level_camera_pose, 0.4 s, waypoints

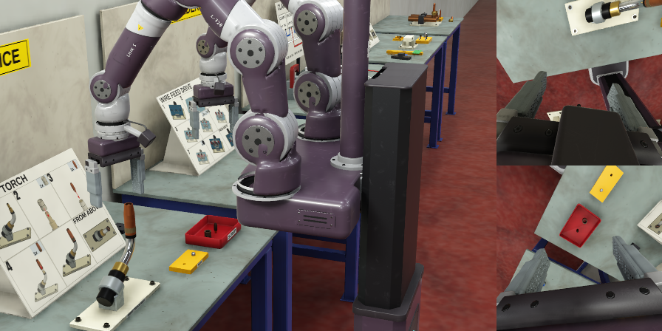R -95 545 1912, 0 100 0, -92 0 -39, 94. L -272 544 1456, 0 100 1, 70 0 72, 94. Base. Camera 1668, 0 32 95, 100 1 0
R476636728500600500408500461094 L432636614500600501570500572094 B500500500

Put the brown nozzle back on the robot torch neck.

done
